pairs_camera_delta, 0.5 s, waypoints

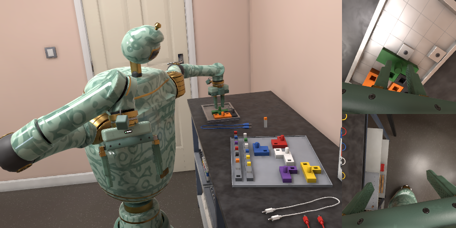R -85 145 828, 18 98 4, -93 19 -30, 110. L 281 -47 2029, 10 94 33, 93 -21 31, 31. Base. Camera 702, -9 -94 -33

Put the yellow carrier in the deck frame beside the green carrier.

R: position x=+0 y=+0 z=+0 | L: position x=+22 y=-17 z=-103 grip=+9 | base forward=+0 left=+0 turn_left=-0.1
